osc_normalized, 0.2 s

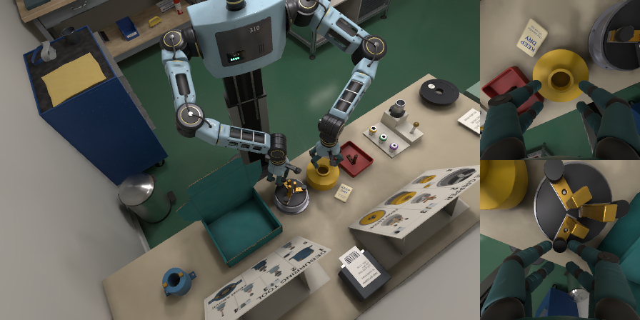R 451 -10 98, 0 0 -100, 67 -74 0, 22, tips 18 -19 131, 19 19 131, -19 17 130, -19 -17 130. L 463 178 128, 0 0 -100, -24 -97 0, 53, tips 19 35 131, 19 -35 131, -19 -34 131, -19 35 131. Base. Camera 997 -176 1138, -55 3 -84, 27 95 -15

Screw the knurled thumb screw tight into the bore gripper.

[0.043, -0.016, 0.001, 0.012, -0.001, 0.656, 0.61, 0.000, 0.000, 0.000, 0.000, 0.000, 0.000, 0.000, 0.000, 0.000, 0.000, 0.000, 0.000, 0.000, 0.000, 0.000, 0.000, 0.000, 0.000, 0.04, 0.000, 0.000, 0.000, 0.000, 0.000, 0.000, 0.000, 0.000, 0.000, 0.000, 0.000, 0.000, 0.000, 0.000, 0.000]
